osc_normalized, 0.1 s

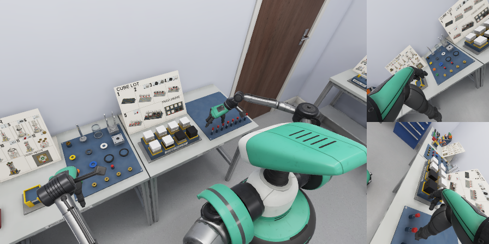R 545 -186 109, 12 -3 -99, 25 97 0, 75, tips 15 -6 125, 21 101 125, 5 66 118, -10 40 66, -21 39 59. L 369 565 332, -1 0 -100, -100 1 1, 96, tips 15 12 123, 21 -106 124, 4 -106 125, -13 -107 122, -28 -104 102. Base. Camera -69 468 1017, 57 -39 -72, -52 -85 6

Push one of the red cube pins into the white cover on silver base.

[0.000, 0.000, 0.000, 0.000, 0.000, 0.000, -1.00, 0.000, 0.000, 0.000, 0.015, 0.013, 0.000, 0.001, -0.024, -0.003, 0.000, 0.000, 0.000, 0.000, 0.000, 0.000, 0.000, 0.000, 0.000, 0.000, 0.000, 0.000, -1.00, 0.000, 0.000, 0.000, 0.000, 0.000, 0.000, 0.000, 0.000, 0.000, 0.000, 0.000, 0.000, 0.000, 0.000, 0.000, 0.000, 0.000, 0.000]
